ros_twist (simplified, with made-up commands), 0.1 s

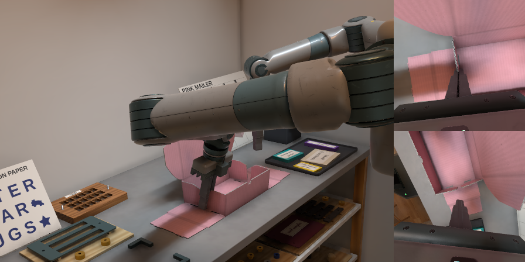R 646 -233 124, 0 -1 -100, 92 -39 1, 0. L 640 38 21, 26 2 -97, 6 -100 0, 2. Base. Camera -241 964 646, 66 -69 -30, -73 -69 -4

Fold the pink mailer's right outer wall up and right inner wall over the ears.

right_twist: {linear: {x: 0.007, y: -0.077, z: -0.019}, angular: {x: 0.00, y: -0.04, z: -0.72}}
right_gripper: {position: 0.000}
left_twist: {linear: {x: 0.001, y: 0.014, z: 0.005}, angular: {x: 0.00, y: 0.00, z: 0.00}}
left_gripper: {position: 0.000}
cmd_vel: {linear: {x: 0.000, y: 0.000}, angular: {z: 0.00}}
